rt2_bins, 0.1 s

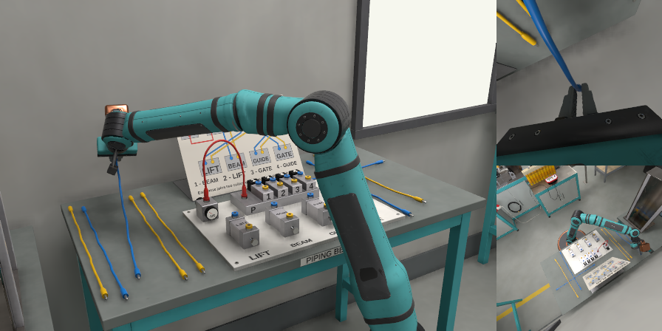R 727 593 146, 80 9 -60, -3 99 11, 11. Camera -724 596 623, 90 -27 -35, -29 -96 -3

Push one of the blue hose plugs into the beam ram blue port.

0 120 116 142 148 133 116 255
